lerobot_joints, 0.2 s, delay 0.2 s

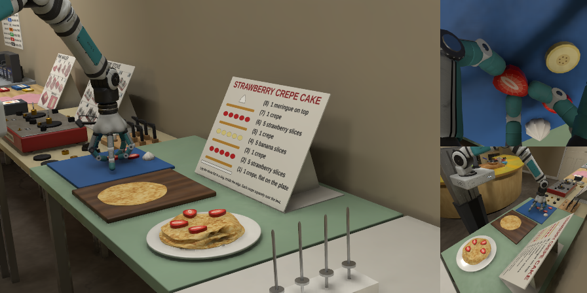R joints -26 65 74 0 41 41, 629 281 21, 0 0 -100, 97 -26 0, 33, tips 0 -26 132, 107 -34 134, 14 19 132, -13 19 132, -106 -34 135. Torso joints 830. Base. Camera -313 -1355 544, 62 74 -26, 75 -65 -6
{"j1.pos": -26.2, "j2.pos": 64.6, "j3.pos": 74.3, "j4.pos": 0.0, "j5.pos": 40.8, "j6.pos": 41.3, "grip.pos": 21, "thumb_x.pos": 0.0, "thumb_y.pos": -26.5, "thumb_z.pos": 132.3, "index_x.pos": 106.6, "index_y.pos": -34.3, "index_z.pos": 134.1, "middle_x.pos": 13.8, "middle_y.pos": 18.9, "middle_z.pos": 132.0, "ring_x.pos": -13.5, "ring_y.pos": 18.6, "ring_z.pos": 132.4, "little_x.pos": -105.8, "little_y.pos": -34.4, "little_z.pos": 135.3, "t1.pos": 829.9, "forward.pos": 0.0, "left.pos": 0.0, "turn_left.pos": 0.0}

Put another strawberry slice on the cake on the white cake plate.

{"j1.pos": -25.2, "j2.pos": 60.2, "j3.pos": 78.2, "j4.pos": 0.1, "j5.pos": 41.4, "j6.pos": 40.4, "grip.pos": 19, "thumb_x.pos": 0.0, "thumb_y.pos": -26.1, "thumb_z.pos": 131.3, "index_x.pos": 101.9, "index_y.pos": -33.0, "index_z.pos": 137.7, "middle_x.pos": 12.7, "middle_y.pos": 18.0, "middle_z.pos": 131.9, "ring_x.pos": -12.5, "ring_y.pos": 17.7, "ring_z.pos": 131.9, "little_x.pos": -105.1, "little_y.pos": -34.2, "little_z.pos": 135.0, "t1.pos": 830.0, "forward.pos": 0.0, "left.pos": 0.0, "turn_left.pos": 0.0}
